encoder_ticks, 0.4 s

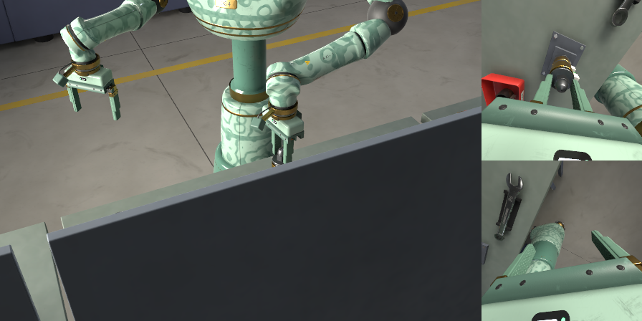R joints 8 1 5 91 42 -122 37, 379 -276 1091, 0 0 -100, 0 -100 0, 110. L joints 15 33 -53 92 60 -90 35, 313 210 1028, 0 0 -100, -59 -81 0, 36. Torso joints 708. Base. Camera 1418 590 1927, -72 -32 -62, -38 92 -4
2136,2057,2109,3082,2530,656,2468,110,2219,2425,1444,3091,2727,1020,2448,36,708,0,0,2048

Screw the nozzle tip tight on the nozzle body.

2136,2057,2109,3083,2530,656,2468,110,2147,2371,1568,3094,2686,964,2961,36,708,0,0,2048
